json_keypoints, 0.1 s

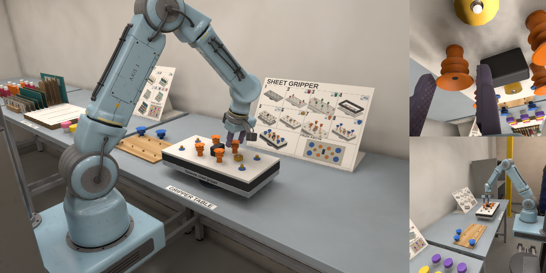R 498 -89 981, 0 29 -96, -98 17 5, 45. Base. Camera -243 -644 1370, 69 62 -37, 66 -75 -4
{"arm": {"points": [498.2, -123.4, 1096.3, 530.0, -94.2, 979.8, 466.4, -83.3, 983.1]}, "base": [0.0, 0.0, 0.000]}

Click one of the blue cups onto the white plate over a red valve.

{"arm": {"points": [497.7, -117.3, 1117.8, 537.2, -97.6, 999.5, 461.3, -77.5, 1003.7]}}
